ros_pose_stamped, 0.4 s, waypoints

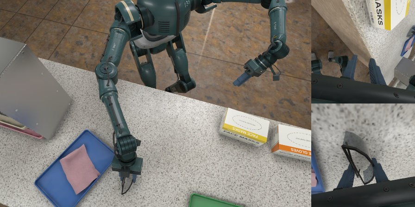R 667 -515 25, 35 -25 -90, 59 81 0, 39. L 529 113 95, -1 -66 -75, -1 -75 66, 29. Camera 806 -447 891, -40 19 -89, 46 89 -1
right_pose: {position: {x: 0.6666, y: -0.5148, z: 0.0248}, orientation: {x: 0.300, y: 0.928, z: -0.069, w: 0.209}}
right_gripper: {position: 0.0394}
left_pose: {position: {x: 0.5294, y: 0.1134, z: 0.0954}, orientation: {x: 0.935, y: -0.005, z: -0.003, w: 0.355}}
left_gripper: {position: 0.0291}

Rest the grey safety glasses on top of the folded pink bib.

right_pose: {position: {x: 0.6667, y: -0.5147, z: 0.0739}, orientation: {x: 0.299, y: 0.928, z: -0.069, w: 0.209}}
right_gripper: {position: 0.0347}
left_pose: {position: {x: 0.5295, y: 0.1135, z: 0.0953}, orientation: {x: 0.935, y: -0.005, z: -0.003, w: 0.355}}
